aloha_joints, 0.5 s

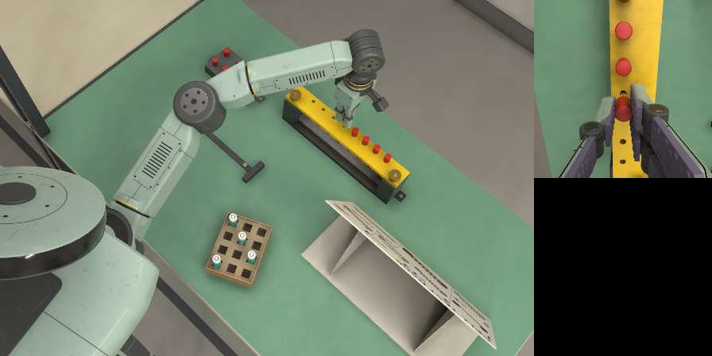R joints -5 109 85 54 77 105 51, 813 -251 151, 0 0 -100, -98 21 0, 13. Torso joints 612. Base. Camera 49 -445 1367, 38 20 -90, 52 -85 3
[-0.091, 1.898, 1.492, 0.938, 1.346, 1.825, 0.894, 0.11, 0.612, 0.000, 0.000, 0.000]

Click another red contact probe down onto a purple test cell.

[-0.116, 1.858, 1.506, 0.996, 1.359, 1.780, 0.871, 0.00, 0.612, 0.000, 0.000, 0.000]
